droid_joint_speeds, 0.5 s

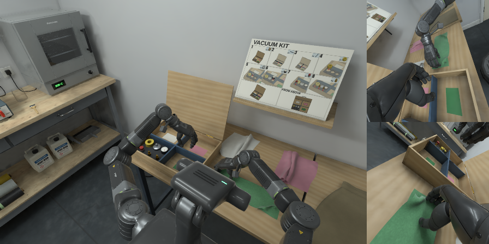R joints 91 3 -84 60 103 -60 -39, 547 134 16, 0 1 -100, -1 100 1, 52, tips 15 14 124, 21 80 125, 4 81 125, -13 80 121, -28 82 109. L joints 84 63 -45 91 105 -90 -32, 498 329 183, -1 0 -100, -47 88 0, 31, tips 15 -23 124, 21 -70 125, 4 -70 126, -13 -71 122, -27 -72 109. Torso joints 187. Base. Camera -95 -133 903, 62 50 -60, 59 -81 -6

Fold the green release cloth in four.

[-0.02, 0.00, 0.00, -0.01, -0.01, 0.01, -0.02, 0.46, 0.000, 0.000, 0.000, 0.000, 0.000, 0.000, 0.000, 0.000, 0.000, 0.000, 0.000, 0.000, 0.000, 0.000, 0.000, 0.00, 0.00, 0.00, 0.00, 0.00, 0.00, 0.00, 0.67, 0.000, 0.000, 0.000, 0.000, 0.000, 0.000, 0.000, 0.000, 0.000, 0.000, 0.000, 0.000, 0.000, 0.000, 0.000, 0.000, 0.000, 0.000, 0.000]
